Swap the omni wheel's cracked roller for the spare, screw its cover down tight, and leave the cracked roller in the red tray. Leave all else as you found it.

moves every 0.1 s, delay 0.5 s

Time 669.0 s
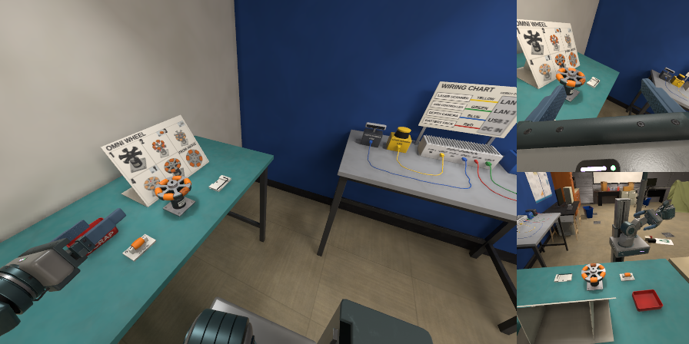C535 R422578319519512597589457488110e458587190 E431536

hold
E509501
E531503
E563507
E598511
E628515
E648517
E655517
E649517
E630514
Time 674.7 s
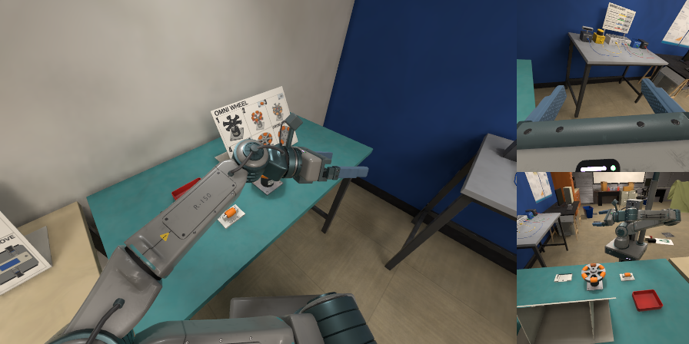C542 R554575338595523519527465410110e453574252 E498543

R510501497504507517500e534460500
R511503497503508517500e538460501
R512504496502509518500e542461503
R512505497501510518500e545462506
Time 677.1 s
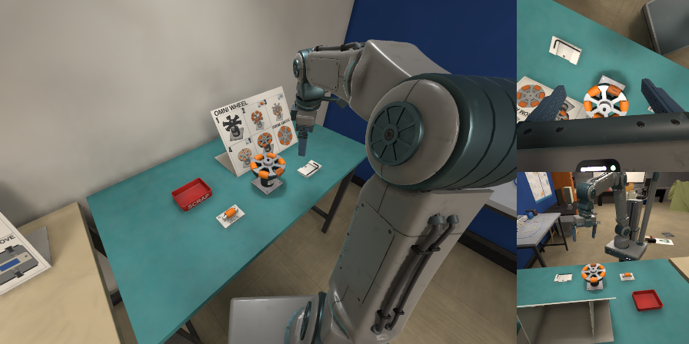C542 R535594386508599509466511406110e543525294 E498543

R475519511498505502500e491511521
R479516509498504502500
R483513506498503501500
R489509504499502501500
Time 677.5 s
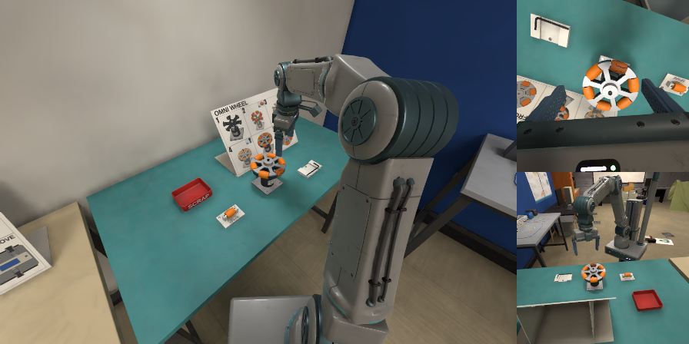C543 R521604395502600504455504411110e541531308 E498543

R494505502
hold
hold
R500500500500504500491
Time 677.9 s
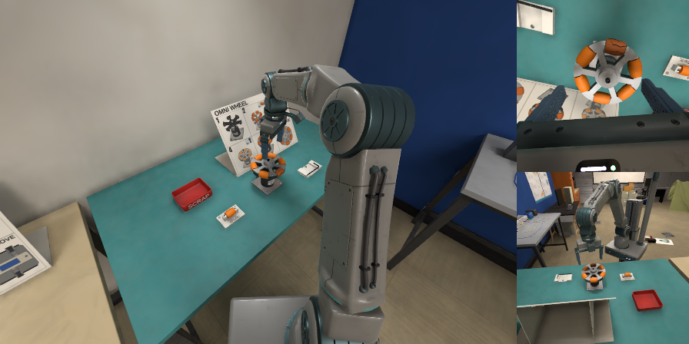C543 R512611399500600500450500414110e538535316 E498543

R500501500500520500500
R500502500500537500487
R499503499500547500500
R499504499500550500491
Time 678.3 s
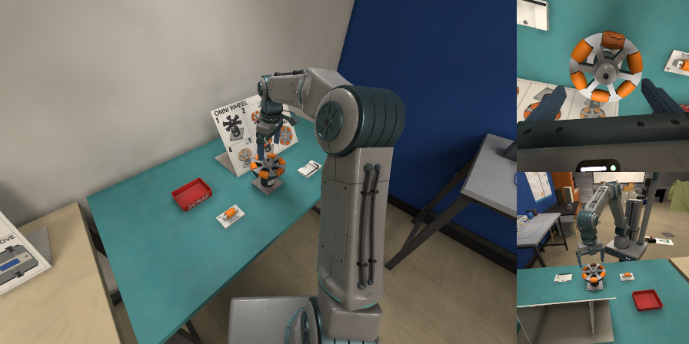C542 R511613399500600500449500414110e537536317 E498543

R500504499500551501500
R500503499500550501491
R500503499500550500500
R500504499500550500492
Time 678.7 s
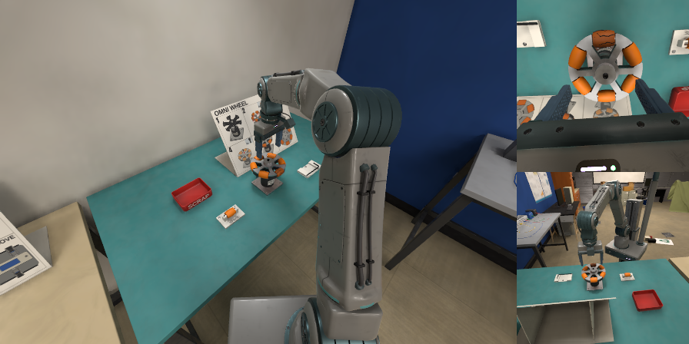C542 R511614399500600500418500443092e535536316 E498543

R500504500500550500500
R500503499500550501491
R500504499500550501500
R500504499500550500491
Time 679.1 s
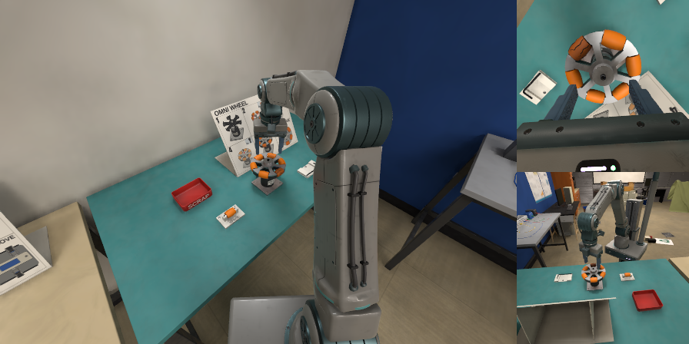C542 R511615399500600500400500509075e531535316 E498543

R500504499500550500500
R499503500501550500491
R500503499501550501500
R500503499500550501491
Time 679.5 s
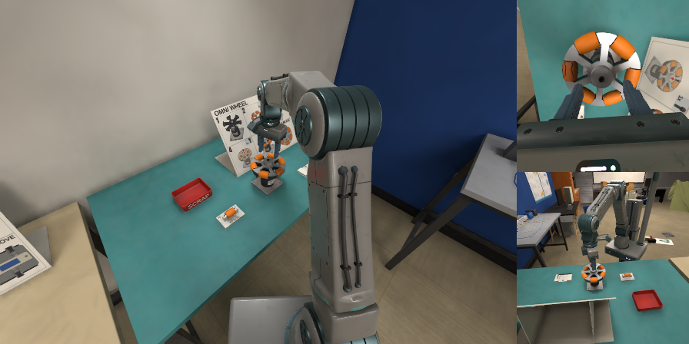C542 R511617399500600500430500571058e528535315 E498543

R500504499500550501500
R499504500500550500492
R499504499500550500500
R500504499500549500496
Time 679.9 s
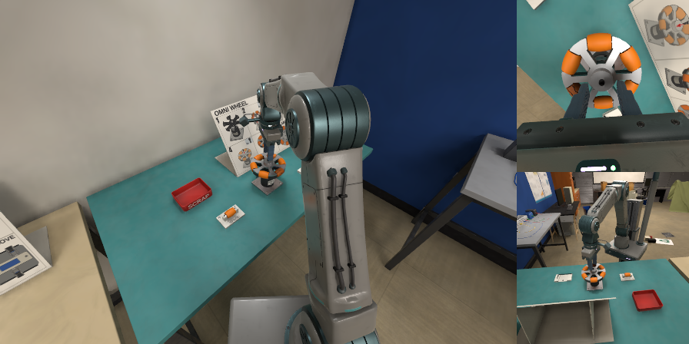C542 R510618399500600500492500600040e524535314 E498543

R500508499500540501500
R500511500500529500500
R500509500500515500500
R500504500
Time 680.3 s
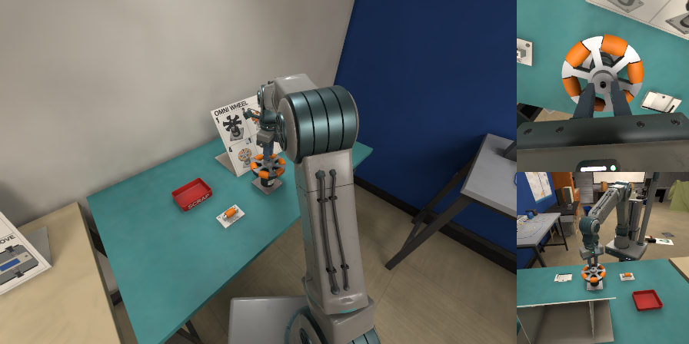C542 R510620398500600500558500581023e520536314 E498543

hold
R501500500500500500500
hold
R500500500500488500481
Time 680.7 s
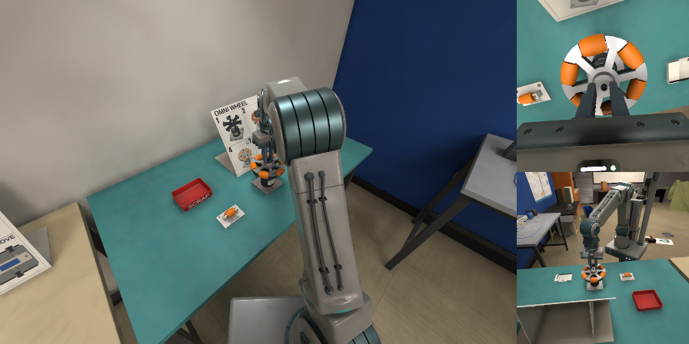C543 R510623398500600500587500549019e517537314 E498543

R500500500500465500500
R499500499500446500500
R499500499500439499500
R499500500500439499500
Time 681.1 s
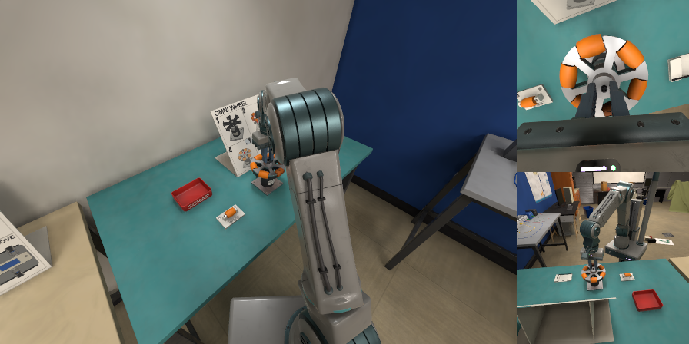C542 R510623398500600500587500549019e517537314 E498543

R499500500500439499500
R499500500500439500500
R499500500500439500500
R499500500499439500500
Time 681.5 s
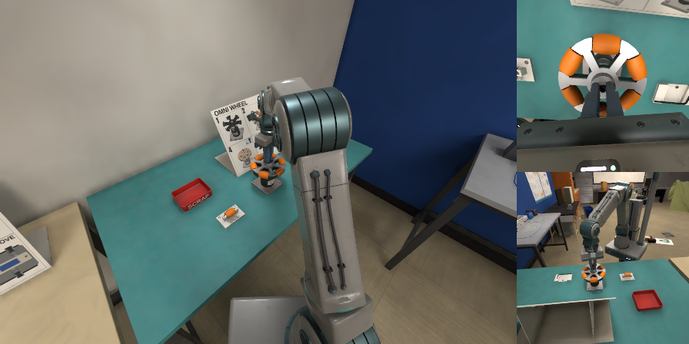C543 R510623398500600500543500590009e520536315 E498543

R499500500499439499500
R499500500500439499500
R499500500500439500500
R499500500500439500500
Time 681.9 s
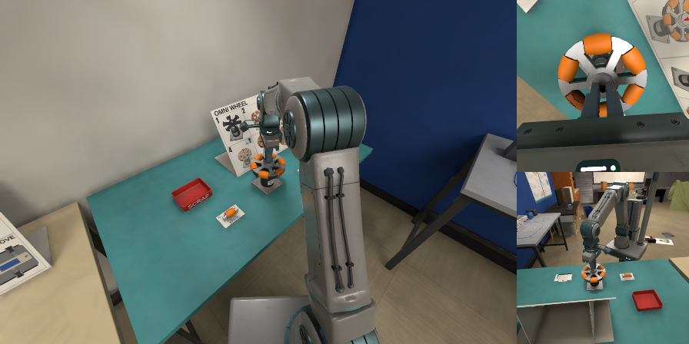C542 R510623398500600500461500592009e525536315 E498543

R499500500500439500500
R499500500500439500500
R499500500500439499500
R499500500500439499500
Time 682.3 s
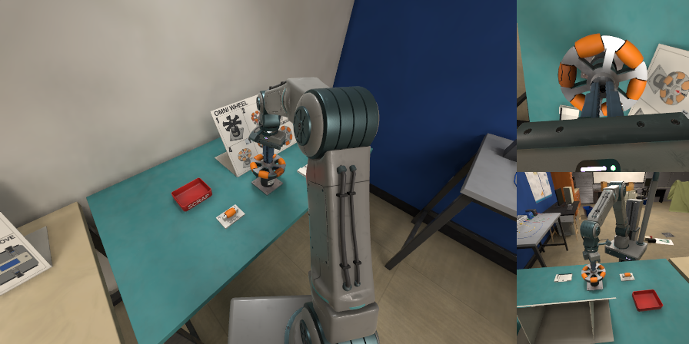C542 R510623398501600500405500531009e529536316 E498543

R499500500500439499500e515503505
R499500500499439499500
R499500500499439500500
R499500500500439500500
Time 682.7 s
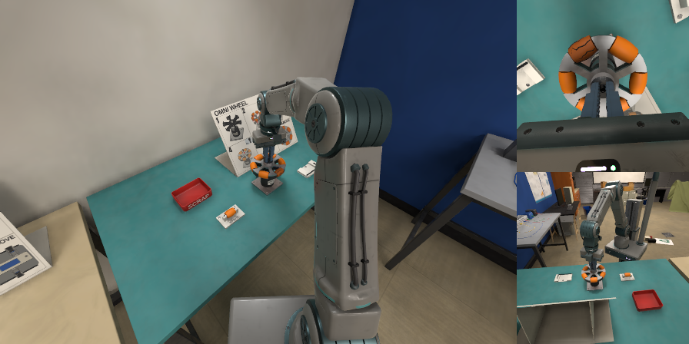C543 R510623398500600500414500449009e534536317 E498543

R499500500500439500500
R499500500500439500500
R499500500500439500500
R499500500500439500500
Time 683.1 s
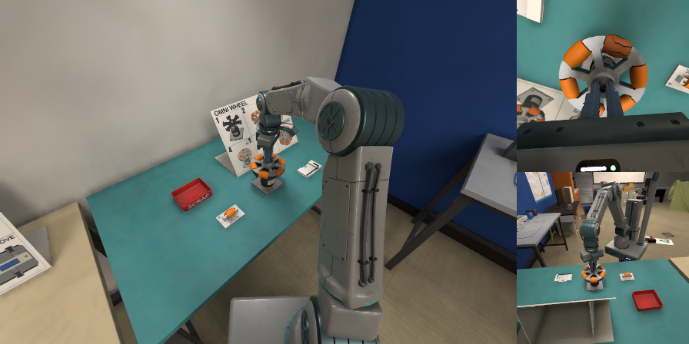C543 R511623398501600500481500402009e540538319 E498543

R499500500500439499500
R499500500500451499500
R499500500500474500500
hold
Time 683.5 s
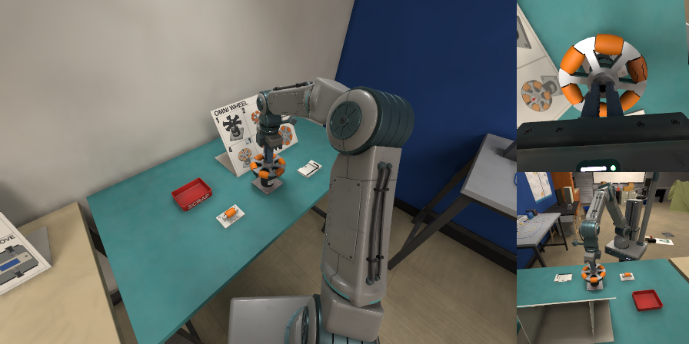C543 R510623398500600500561500421009e545539321 E498543

hold
hold
R499500500500525501514
R499500500500550501510
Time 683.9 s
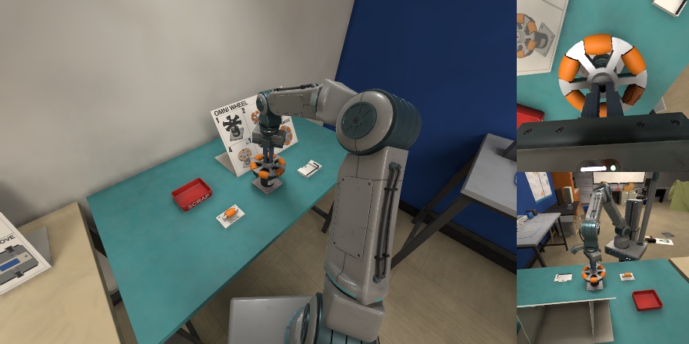C542 R510623398501600500597500474008e549541322 E498543

R500500500500564501500
R501499500500565501500
R501500499500565501500
R500500500500565500500
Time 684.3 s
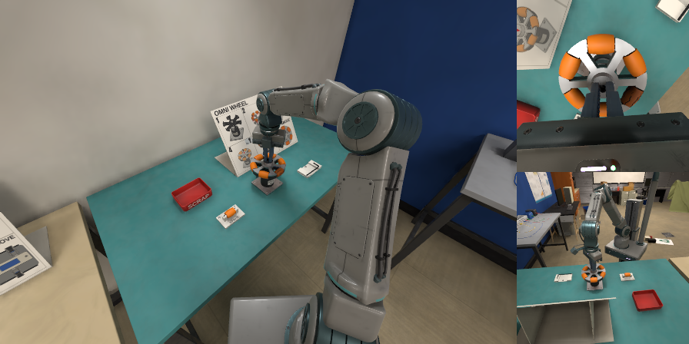C543 R510623398500600500594500465023e549540322 E498543

R500500500500564500500
R500499500500564500500
R500499499500565501500
R500499500500565501500
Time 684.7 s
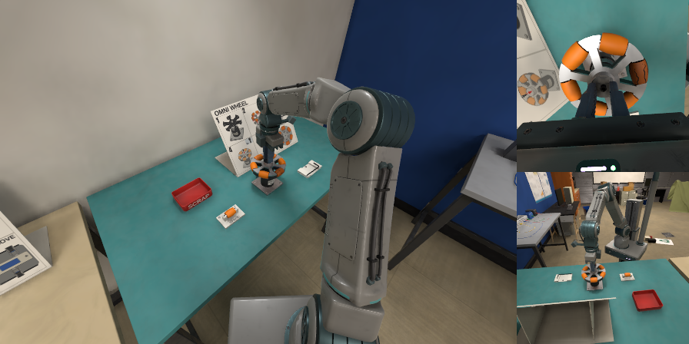C542 R510623398500600500531500405018e542538320 E498543

R500500500500565501500
R500501500500564501500
R500500499500564500500
R500500500500564500500
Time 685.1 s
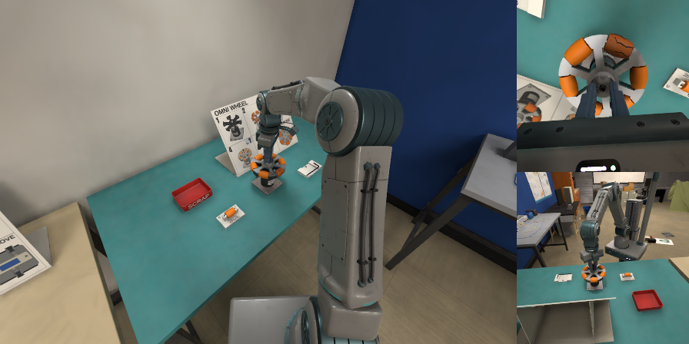C542 R510623398500600500445500416018e537537318 E498543

R499500500500565501500
R500500500500565501500
R501499500500565501500
R500500500500564500500
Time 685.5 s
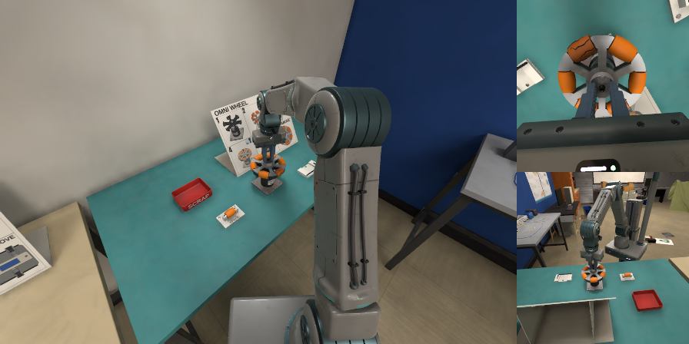C542 R510623398500600500400500490018e531536317 E498543

R500500500500564500500e492500498
R500500500500565500500
R501500500501565501500
R500500500501565501500
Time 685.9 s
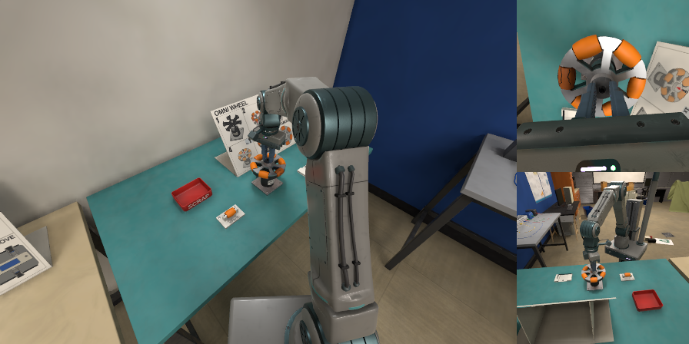C542 R510623398500600500431500572018e526536316 E498543

R499500500500564501500
R500500500500556500482
R500500500500515500500
R500500499500469500500
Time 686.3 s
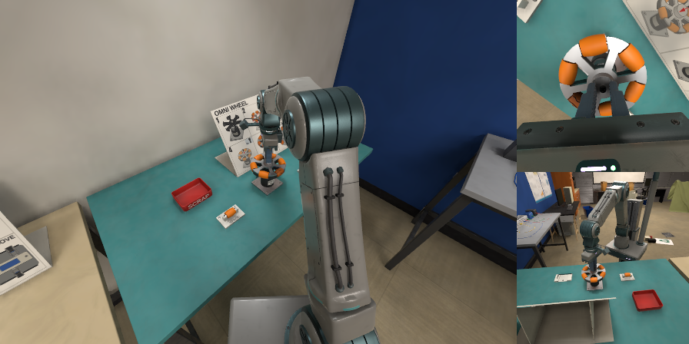C543 R510623398500600500514500599018e522536315 E498543

R499500499500441500500
R500500499500434499500
R500500499500434499500
R500500500500435499500
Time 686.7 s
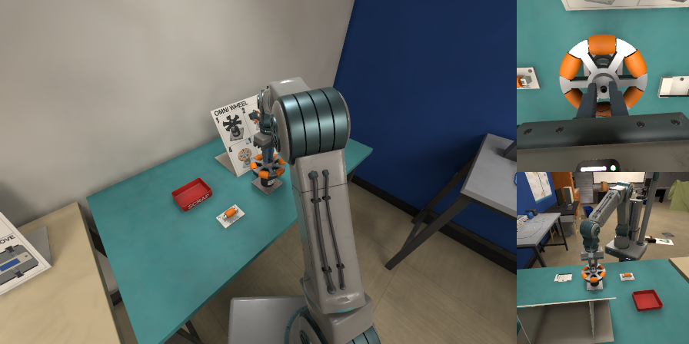C543 R511623398500600500571500570009e519537314 E498543

R500500500499435499500
R500500500499435499500
R500499500500435500500
R500499500500436500500
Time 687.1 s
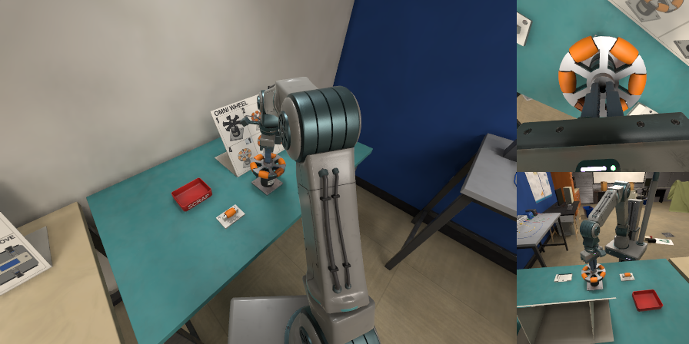C542 R510623398500600500494500600009e523536315 E498543

R499499501500436500500
R499499501500435499500
R499499501500435499500
R499499501500435500500
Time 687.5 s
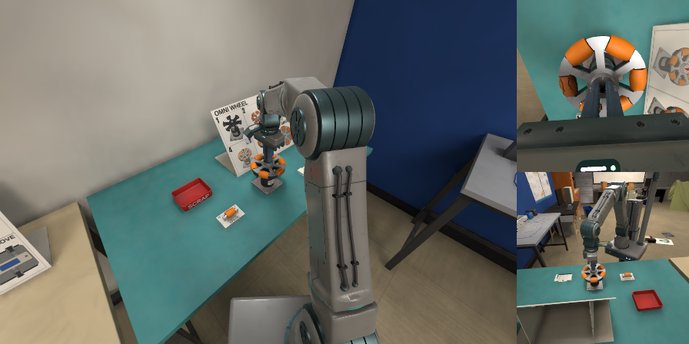C542 R510623398500600500418500558008e528536316 E498543

R499500501500436500500
R499500501500435500500
R498500501500435500500
R498500500500435500500e517503504
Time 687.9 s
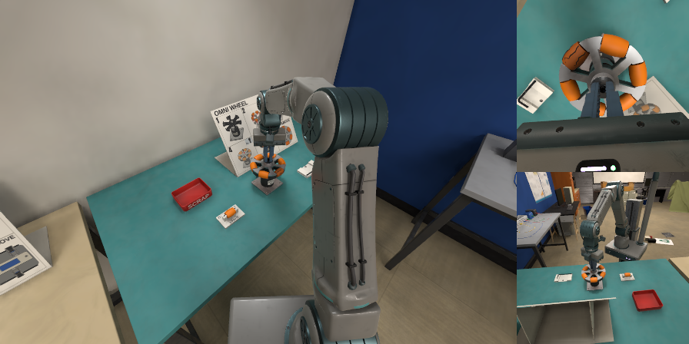C542 R511623398501600500404500472008e533536317 E498543

R498500500500436500500
R498500500500436500500
R498500500500435500500
R498500500500435500500
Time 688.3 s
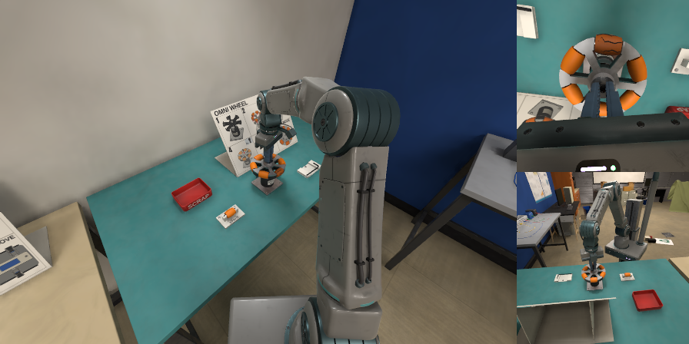C542 R511623398500600500462500407008e538537319 E498543

R498500499500435500500
R499500499500439500500
R499500499499460500500
hold
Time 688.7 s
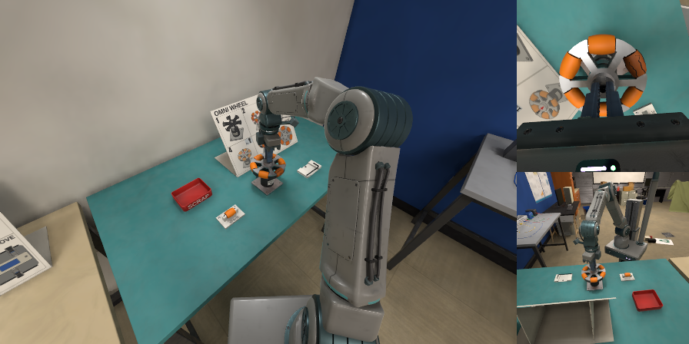C543 R511623398500600500549500413008e544539320 E498543

R499500499500497500500
R499500499500500500500
hold
R499500499499514500514
